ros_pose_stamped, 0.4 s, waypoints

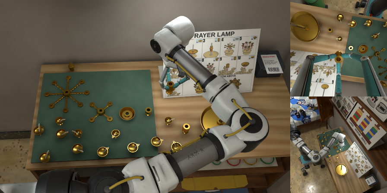R 522 -433 202, 1 0 -100, 36 93 0, 20, tips 0 -16 198, 14 8 199, -15 8 199. Base. Camera -177 -256 1183, 55 -6 -83, -7 -100 3
pose: {position: {x: 0.5222, y: -0.4335, z: 0.2019}, orientation: {x: 0.183, y: 0.983, z: 0.000, w: 0.003}}
gripper: {position: 0.0200}
thumb: {thumb_x: 0.0000, thumb_y: -0.0161, thumb_z: 0.1981}
index: {index_x: 0.0139, index_y: 0.0079, index_z: 0.1987}
middle: {middle_x: -0.0149, middle_y: 0.0083, middle_z: 0.1989}
base: {forward: 0.0000, left: 0.0000, turn_left: 0.000}

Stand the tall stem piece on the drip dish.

pose: {position: {x: 0.4605, y: -0.5738, z: 0.2770}, orientation: {x: 0.306, y: 0.952, z: -0.001, w: 0.001}}
gripper: {position: 0.0065}
thumb: {thumb_x: 0.0000, thumb_y: -0.0041, thumb_z: 0.1942}
index: {index_x: -0.0058, index_y: -0.0014, index_z: 0.1908}
middle: {middle_x: 0.0055, middle_y: -0.0030, middle_z: 0.1909}
base: {forward: 0.0000, left: -0.0002, turn_left: 0.000}
